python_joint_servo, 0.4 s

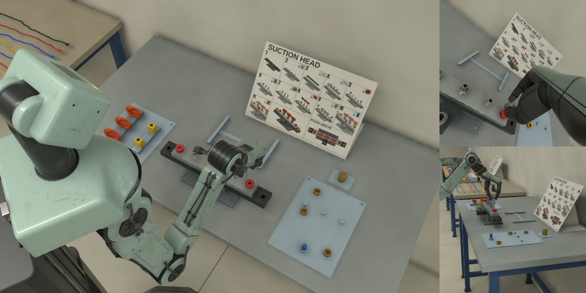R joints -20 2 136 4 -101 -6, 473 181 178, 1 -1 -100, 88 47 0, 6, tips 20 38 149, 21 70 150, 8 54 76, -13 52 68. Torso joints 730. Base. Camera 104 -464 1326, 24 54 -81, 89 -45 -4
arm.servo_j([-0.353, 0.039, 2.369, 0.077, -1.761, -0.104])
arm.gripper.move(0.006)
arm.move_thumb(0.020, 0.038, 0.149)
arm.move_index(0.021, 0.070, 0.150)
arm.move_middle(0.008, 0.054, 0.076)
arm.move_ring(-0.013, 0.052, 0.068)
torso.move(0.730)
base.move(0.000, 0.000, 0.000)

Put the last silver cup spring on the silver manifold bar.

arm.servo_j([-0.465, 0.036, 2.374, 0.045, -1.765, -0.052])
arm.gripper.move(0.000)
arm.move_thumb(0.022, 0.050, 0.146)
arm.move_index(0.023, 0.059, 0.146)
arm.move_ring(-0.013, 0.051, 0.068)
